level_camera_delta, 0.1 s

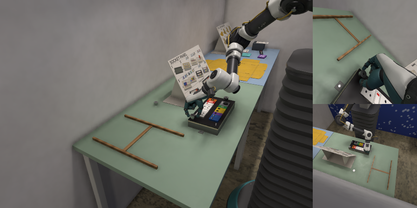R 156 533 842, 0 100 0, -93 0 37, 16, tips 11 25 125, 19 67 126, 7 44 69, -10 41 63, -21 41 56. Base. Camera 599, -2 48 87, 100 4 0

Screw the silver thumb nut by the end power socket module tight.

R500500501500500500490t488508500i511493499m500500499r500500500l500500500 B500500500
